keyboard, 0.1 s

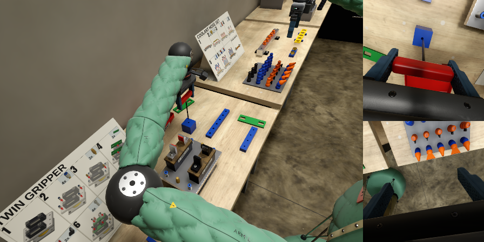R 474 420 979, 0 100 0, 54 0 84, 110. L -41 553 691, 0 100 0, -56 0 -83, 83. Base. Camera 738, -7 70 72, 99 11 0

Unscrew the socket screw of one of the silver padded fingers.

L> a1 r1 s2 q1 x23
